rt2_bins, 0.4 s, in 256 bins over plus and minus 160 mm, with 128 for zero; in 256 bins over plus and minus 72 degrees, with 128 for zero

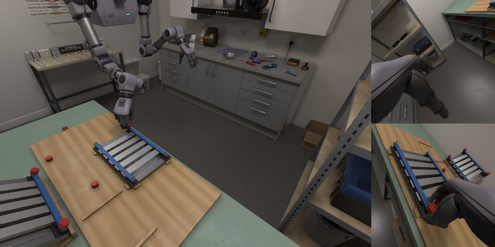R 536 -335 69, 0 0 -100, 55 -83 0, 32, tips 15 24 124, 23 71 126, 5 70 125, -11 40 64, -27 37 57. L 410 260 214, 0 0 -100, -100 0 0, 96, tips 15 12 123, 26 -105 124, 5 -106 125, -16 -106 122, -40 -102 103. Base. Camera 1247 -706 634, -52 61 -60, 75 66 2

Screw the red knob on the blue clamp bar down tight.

0 127 128 128 128 129 213 170 128 128 128 128 127 128 128 128 128 128 128 129 128 128 128 128 128 128 128 128 128 0 128 128 128 128 128 128 128 128 128 128 128 128 128 128 128 128 128 128
